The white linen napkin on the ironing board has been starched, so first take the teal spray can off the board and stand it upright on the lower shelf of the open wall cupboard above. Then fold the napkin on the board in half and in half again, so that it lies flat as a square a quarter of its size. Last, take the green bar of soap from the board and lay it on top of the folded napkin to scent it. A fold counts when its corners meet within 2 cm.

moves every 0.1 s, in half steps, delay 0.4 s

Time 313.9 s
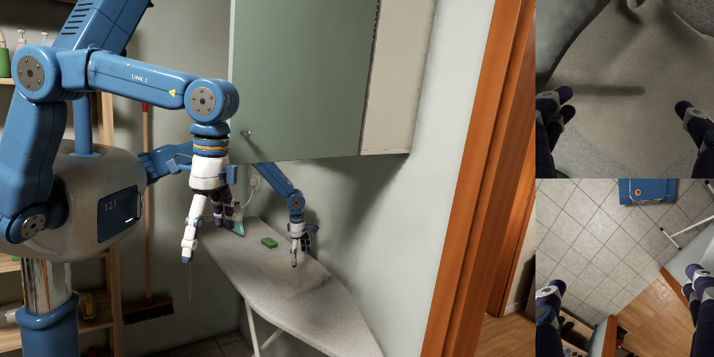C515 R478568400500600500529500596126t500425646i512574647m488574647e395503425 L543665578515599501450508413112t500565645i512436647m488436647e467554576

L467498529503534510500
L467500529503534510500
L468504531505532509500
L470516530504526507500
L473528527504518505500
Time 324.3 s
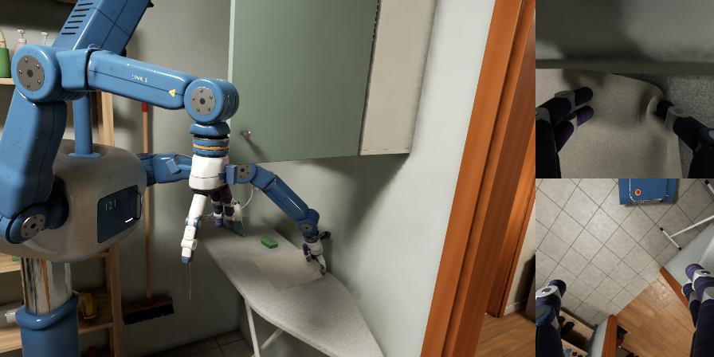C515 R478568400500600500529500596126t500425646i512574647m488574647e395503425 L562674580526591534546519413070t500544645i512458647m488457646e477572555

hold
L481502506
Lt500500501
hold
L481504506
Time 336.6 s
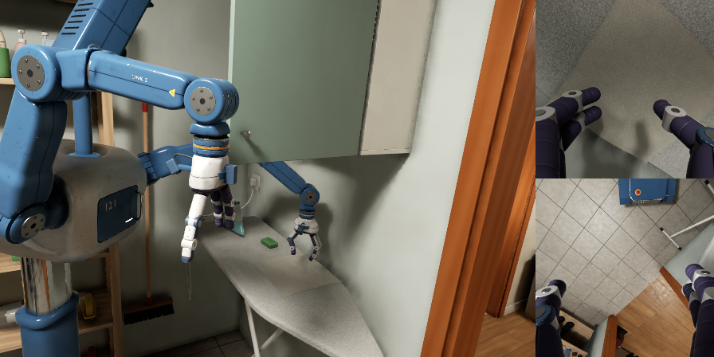C515 R478568400500600500529500596126t500425646i512574647m488574647e395503425 L545657565500600498419501559054t500538646i512467647m488467647e472554564

L484506522502586499500
L483506520503582501500t500507502
L481504521503584501500
L481504521501584502500
L483504520500580500500t500501500
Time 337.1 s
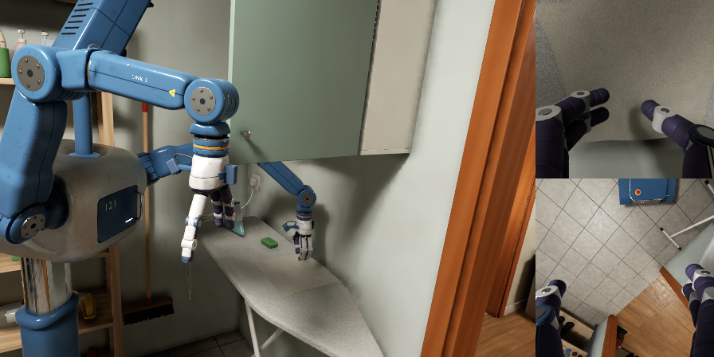C515 R478568400500600500529500596126t500425646i512574647m488574647e395503425 L543659570500600499484501599037t500528644i512474646m488473646e471554567

L483504520500574500500
L485502517502562499500
L484500516503554501500
L485500513501544502500
L487498512500532500500
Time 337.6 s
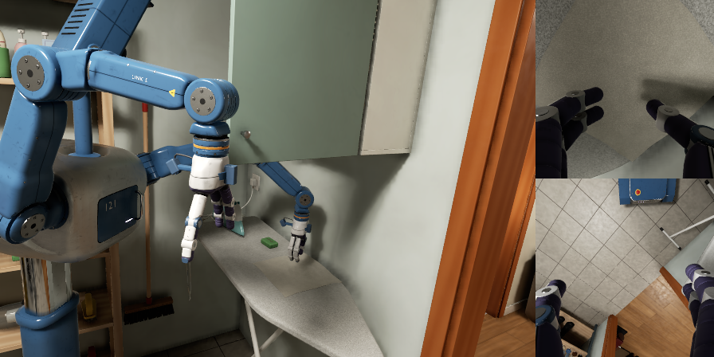C515 R478568400500600500529500596126t500425646i512574647m488574647e395503425 L541662573500600499557501582047t500533646i512469647m488469647e470555570

L488498510502520499500
L490496507502512499500
L489496506500506500500
L490496507500502500500
hold
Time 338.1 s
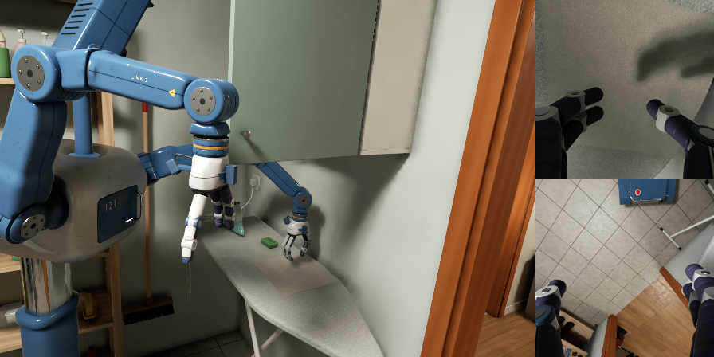C515 R478568400500600500529500596126t500425646i512574647m488574647e395503425 L540663576499600499586501552047t500533646i512469647m488469647e470556571

hold
hold
L491514505
L491532505
L491546505
L491548505
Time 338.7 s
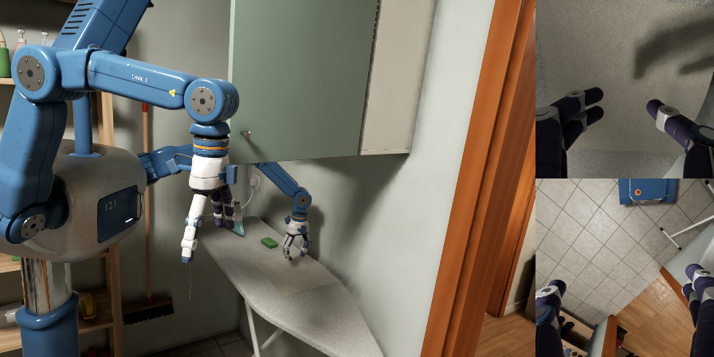C515 R478568400500600500529500596126t500425646i512574647m488574647e395503425 L539663576499600499588501547047t500533646i512469647m488469647e470556571

L491536505502500499500
L491518505
L491504505
hold
hold
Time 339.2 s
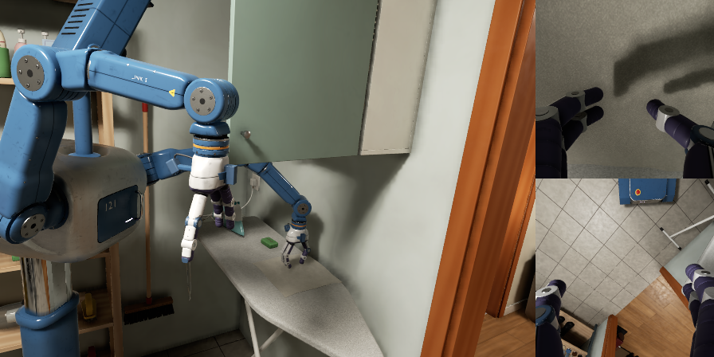C515 R478568400500600500529500596126t500425646i512574647m488574647e395503425 L539674576498600499588502547047t500533646i512469647m488469647e473564568

hold
hold
L490498507501498502500
L490502507499498504500
L489504506
L489506504
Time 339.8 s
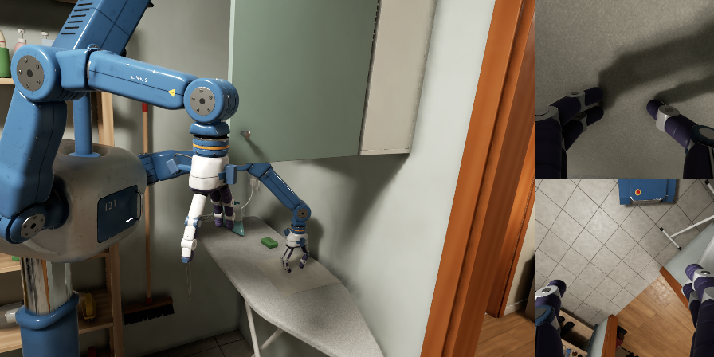C515 R478568400500600500529500596126t500425646i512574647m488574647e395503425 L540676576499600499588501547047t500533646i512469647m488469647e473565568

hold
L489502506
hold
L489504506i500501499m500501499
Lt500494499i500506499m500506499
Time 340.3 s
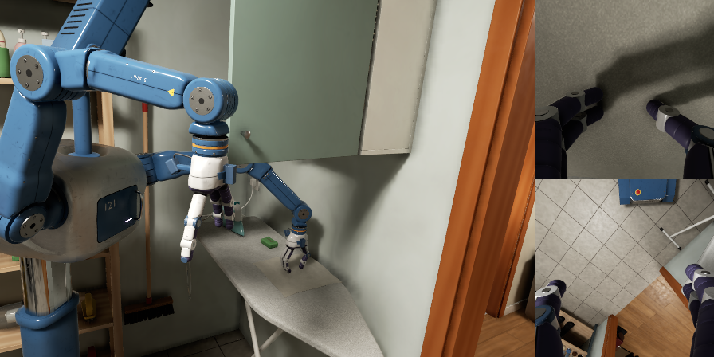C515 R478568400500600500529500596126t500425646i512574647m488574647e395503425 L540677576498600499588502547047t500533645i512469647m488469647e474567567

Lt500488498i500511498m500511498
L487502504t500484496i500512497m500513497
L487502504t500501501i500499501m500500501
Lt500505502m500495501
L485500505t500507503i500495502m500495502
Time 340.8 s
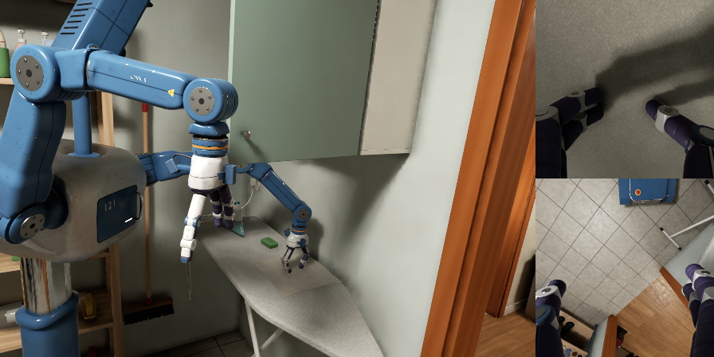C515 R478568400500600500529500596126t500425646i512574647m488574647e395503425 L540677576498600499588502547043t500531645i512471646m488471646e474567567

L487502506t500507503m500496501
Lt500504502i500499500m500499500
Lt500494499i500506499m500507499
Lt500484495i500514496m500514496
Lt500474488i500523492m500523492
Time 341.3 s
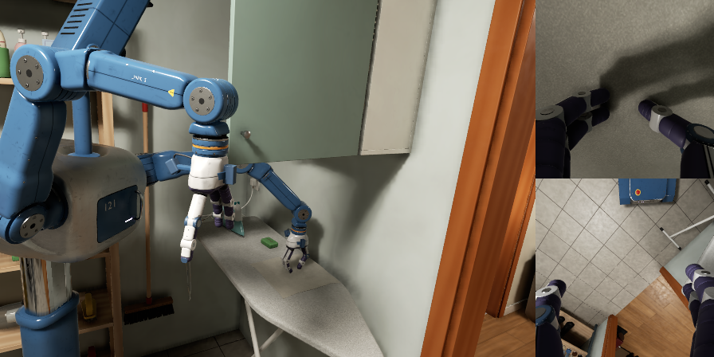C515 R478568399500600500529500596126t500425646i512574647m488574647e395503425 L539677576498600499588503547033t500525644i512475646m488474646e474567567

Lt500471486i500524491m500523491
L489498506501500502500t500481491i500517494m500517494
L489498506t500516510i500489506m500489506
L489498506i500486507m500487507
L489502506t500516509i500488506m500488506
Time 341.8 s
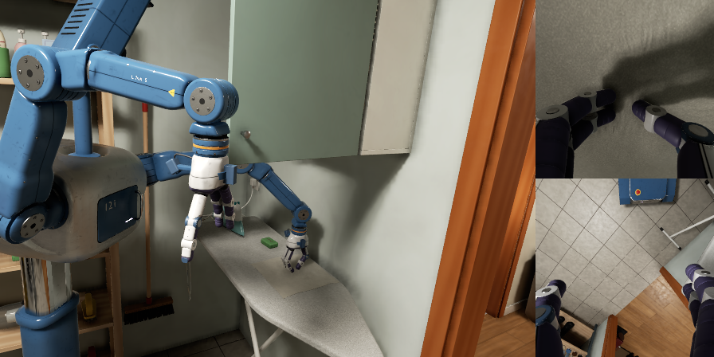C515 R478568400499600500529500596126t500425646i512574647m488574647e395503425 L539678576497600498588503547000t500506638i512490642m488490641e474568567

L489506506501498502500t500511505i500489505m500489505
L489506506t500508505i500492504m500492504
Lt500501501i500499501m500499501
L489506506501498502500t500494498i500504499m500504499
L487504506t500506503i500496502m500496502
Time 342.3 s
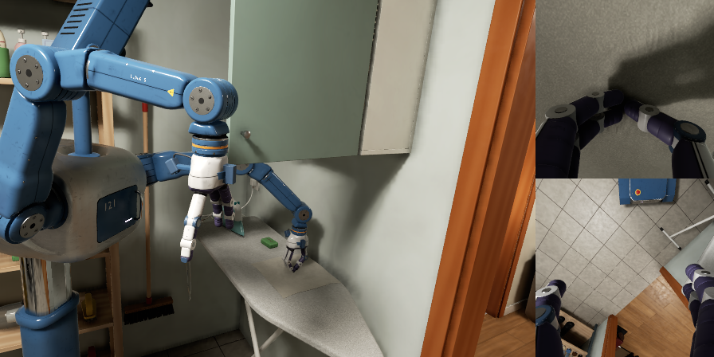C515 R477568399500600500529500596126t500425646i512574647m488574647e395503425 L539677576497600498588504547002t500509642i512490644m488490644e474569567

R499502503 L491496505t500508504i500495503m500495503
L494496506t500510505i500493504m500493504
Lt500510504i500494503m500494503
Lt500509503
Lt500509503
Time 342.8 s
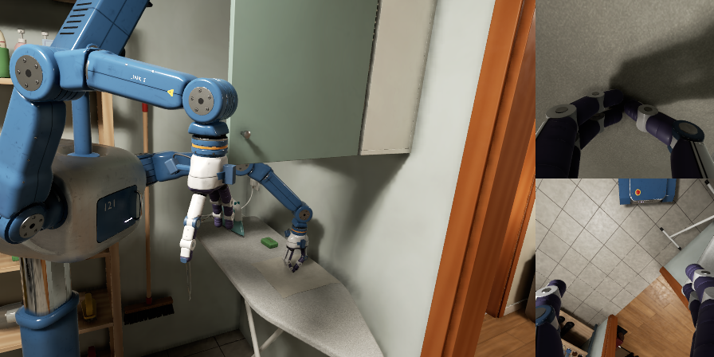C515 R478568399500600500529500596126t500425646i512574647m488574647e395503425 L539677576496600498588505547002t500509643i512490645m488490645e474569567

Lt500509502i500496501m500496501
L492498507
L492494507t500509503
L490490507t500521501i500484500m500484500
L487490504501500497500t500525500m500485499
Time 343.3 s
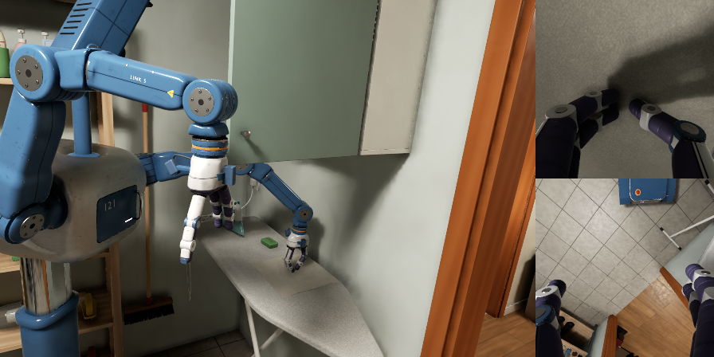C515 R478569399500600500529500596126t500425646i512574647m488574647e395503425 L539677576496600498588505547011t500514645i512486647m488486647e474569567

L484492503t500522498i500490499m500489499
L484492503t500502499m500496499
L484494503504498499500t500493499
L486496502t500490500
L489496504501500497500
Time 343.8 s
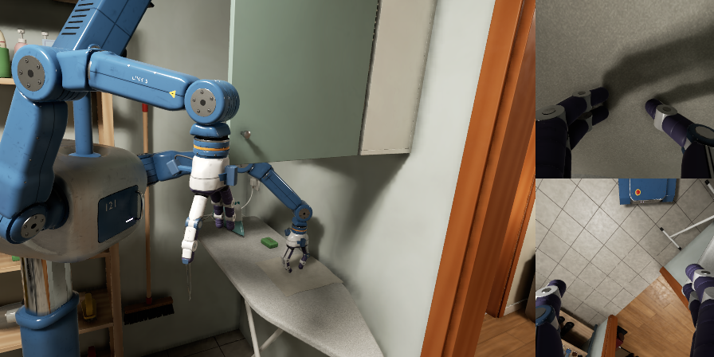C515 R478569400499600500529500596126t500425646i512574647m488574647e395503425 L539676575497600498588504546050t500539646i512471647m488471647e473566568

L489496504
hold
L489500506
L491502505
hold
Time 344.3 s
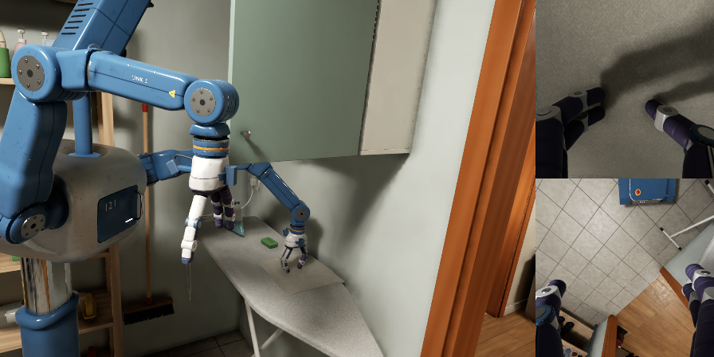C515 R478569400500600500529500596126t500425646i512574647m488574647e395503425 L538676575498600498589503546043t500531646i512471647m488471647e473564568

L491498505
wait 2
L492500507
L492504507
L491506505
R497498503 L491508505
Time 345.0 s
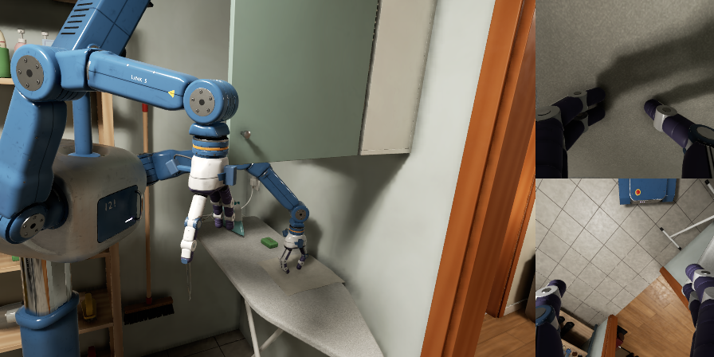C515 R478569400500600500529500596126t500425646i512574647m488574647e395503425 L538677575498600499589502546042t500530646i512471647m488471647e473564568

Li500501500
hold
hold
Lm500501500
L491508505501498502500
hold
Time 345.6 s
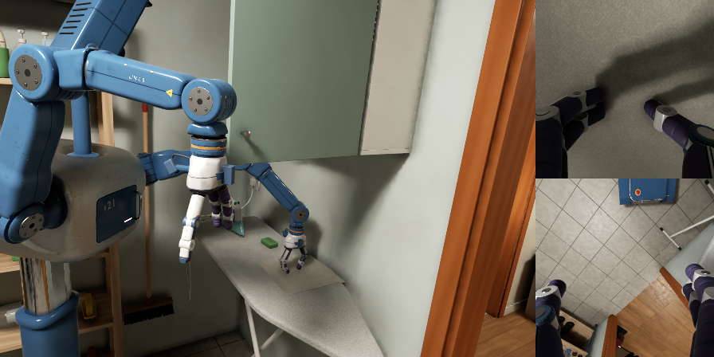C515 R477568400500600500529500596126t500425646i512574647m488574647e395503425 L538677575499600499589502546042t500530645i512471646m488471646e473565568

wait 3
L494496506i500502500
L494494506
L497490509i500501500
L497488511i500499500
L504488513
L509492514
L507496515501498502500
L504500511
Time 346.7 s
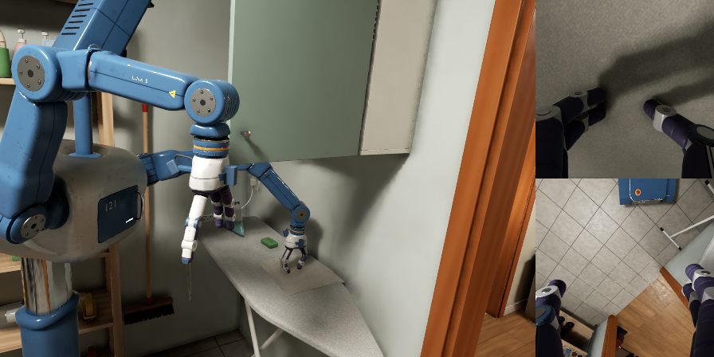C515 R478569400499600500529500596126t500425646i512574647m488574647e395503425 L539676575498600499589503546041t500530646i512472646m488471646e473565568

L496504508m500499500
L489504506
L485502505
hold
L485502505
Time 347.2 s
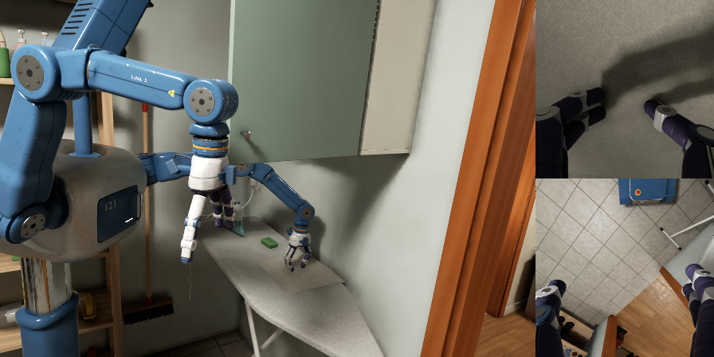C515 R478569400500600500529500596126t500425646i512574647m488574647e395503425 L543676577497600498588504547042t500530646i512471646m488472646e474571566

hold
L482502503t500502500
hold
Lt500503501
L480506504t500503501
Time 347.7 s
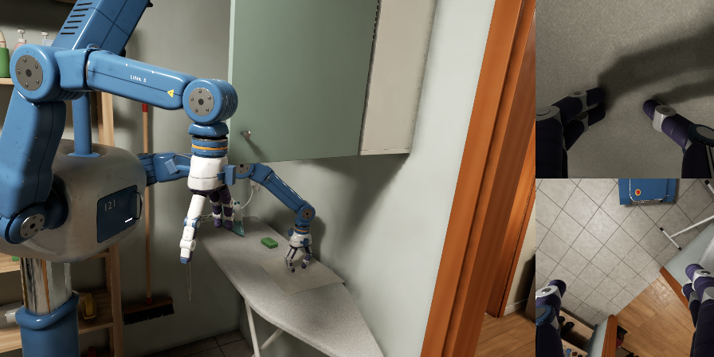C515 R478568400500600500529500596126t500425646i512574647m488574647e395503425 L543677578498600499588503547040t500528645i512471646m488471646e475572566

L480510504t500503501
L480512502t500504501
Lm500501500
L480514502t500505501
Li500500501
hold
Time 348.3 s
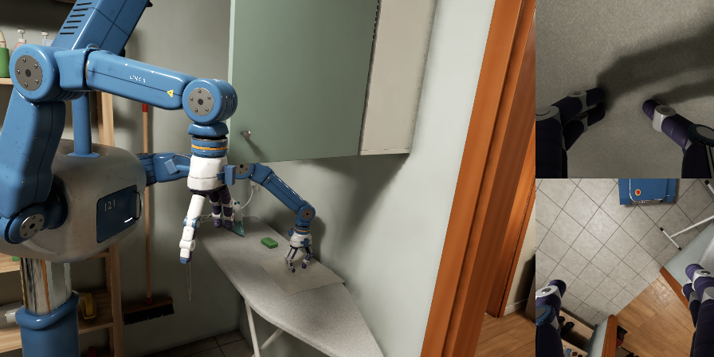C515 R477568399500600500529500596126t500425646i512574647m488574647e395503425 L543677578499600499588502547041t500529645i512471646m488471646e475572566

Lt500506502
hold
Lm500500501
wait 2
Lt500502501i500501500m500502500
L480514504
Lt500496499i500504499m500504499
Lt500486496i500511497m500511497
Lt500476491i500520494m500520494
Lt500468485i500526491m500527491
L480510504t500476488i500523492m500524492
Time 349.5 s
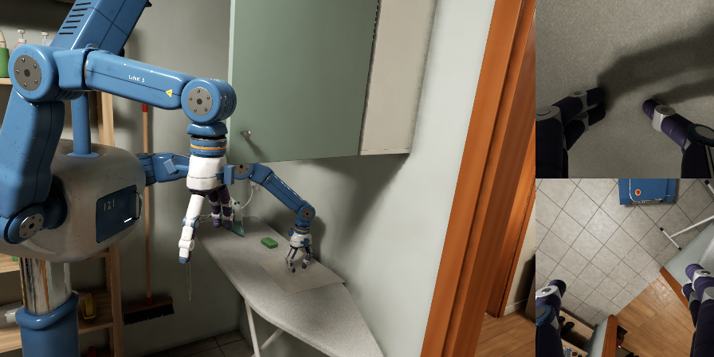C515 R477568399500600500529500596126t500425646i512574647m488574647e395503425 L544677578499600499588502547040t500528645i512471647m488471647e475572566

Lt500490497i500512497m500514497
L482506503t500493499i500508499m500510499
L482510503t500502503i500501501m500502501
L482510503501498504500t500513506i500492503m500493503
Lt500517507i500489504m500490504
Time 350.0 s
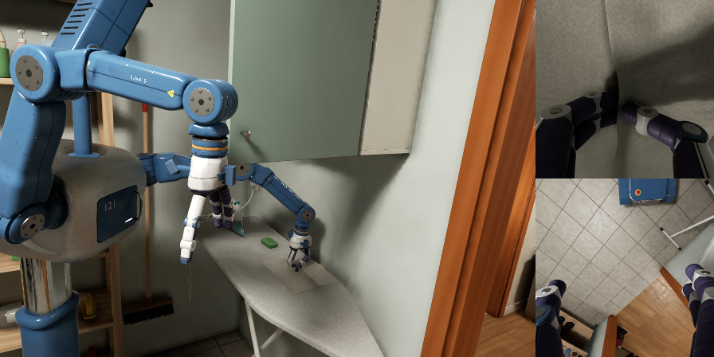C515 R478568400500600500529500596126t500425646i512574647m488574647e395503425 L543678577497600498588503547000t500505637i512489642m488488642e475573566

Lt500517506i500486505m500487505
L480512504t500518506i500486505m500487505
Lt500518505i500487504m500487504
Lt500517505i500487503m500488503
Lt500516504i500488503m500488503
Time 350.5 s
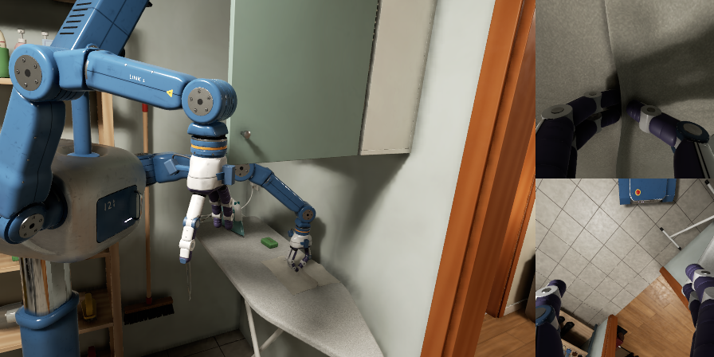C515 R477568399500600500529500596126t500425646i512574647m488574647e395503425 L543677577497600498588503547010t500513642i512486644m488486644e475573565

Lt500515504m500490502
Lt500515504i500492502
hold
Lt500513503m500495501
Li500496501m500498501
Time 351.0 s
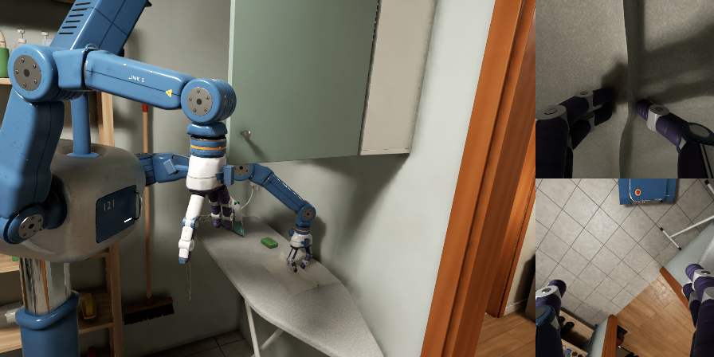C515 R477568399500600500529500596126t500425646i512574647m488574647e395503425 L544677577498600499588502547028t500522645i512477647m488477647e475573565

Lt500505501i500499500m500499500
L471520503t500490497i500509497m500509497
L471516503499500509500t500477491i500519494m500519494
L471514503t500466483i500528489m500528489
Lt500470484i500523490m500523490
L471506501499498504500t500481490i500517493m500517493
L471506501499498504500t500483491i500516494m500516494
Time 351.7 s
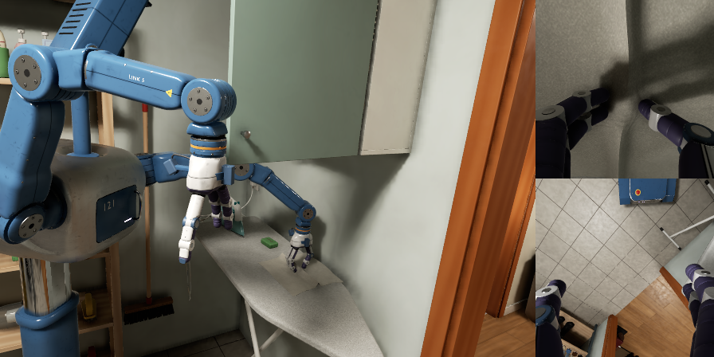C515 R477568399500600500529500596126t500425646i512574647m488574647e395503425 L544677578498600499588502547020t500518644i512482645m488480645e475573565

Lt500482491m500517494
L476508503t500481490i500517493m500518493
L476508503499498504500t500480489
L476508503t500481490
Lt500482490i500516493m500516493
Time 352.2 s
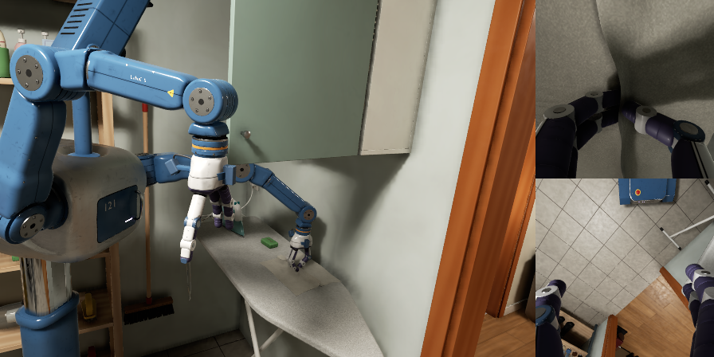C515 R478568399500600500529500596126t500425646i512574647m488574647e395503425 L543678577496600497588505547000t500506639i512490643m488489643e475574565

Lt500484492i500515494m500515494
Lt500485493i500514495m500514495
L476508503t500486493i500513495m500513495
L476508503t500487494i500512495m500512495
L480498502t500489495i500510496m500510496
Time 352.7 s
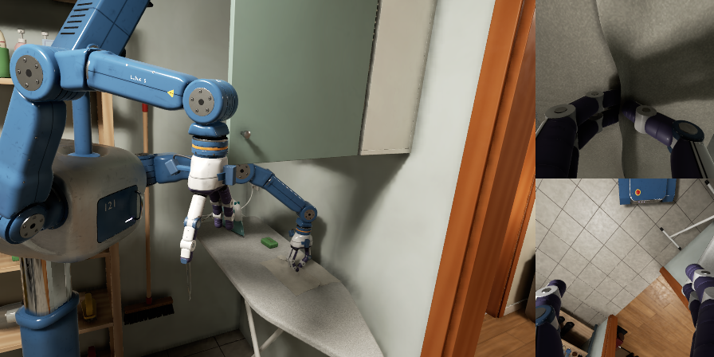C515 R478568399500600500529500596126t500425646i512574647m488574647e395503425 L543678577495600497588506547000t500506640i512490644m488489644e475575565

L478496503t500490496i500509497
L476490503503500501500m500509497
L473474502504502499500
L468464499506502498500t500491496
L464460499506502500500
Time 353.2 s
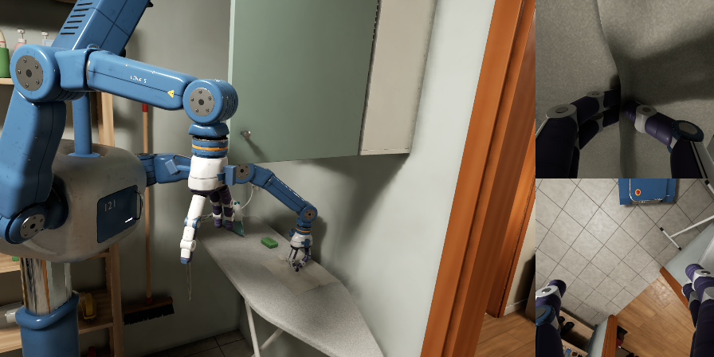C515 R478569400500600500529500596126t500425646i512574647m488574647e395503425 L543677577494600497588507547000t500506641i512490644m488489644e475575565

L468466499506502500500
L480480504
Lt500491496
L492496507501500502500
hold
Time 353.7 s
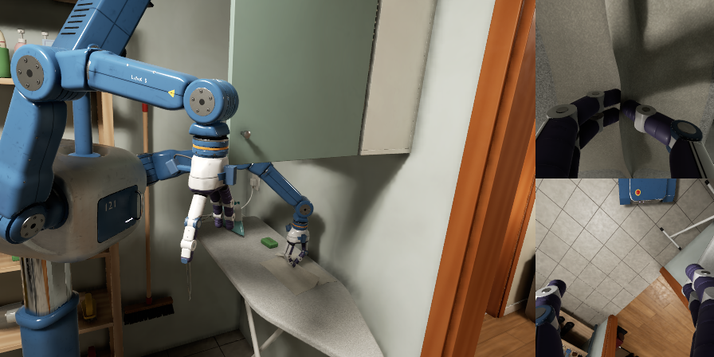C515 R478568400500600500529500596126t500425646i512574647m488574647e395503425 L538670576495600500590504544000t500506642i512490645m488489645e472562568

hold
hold
hold
hold
L491496505
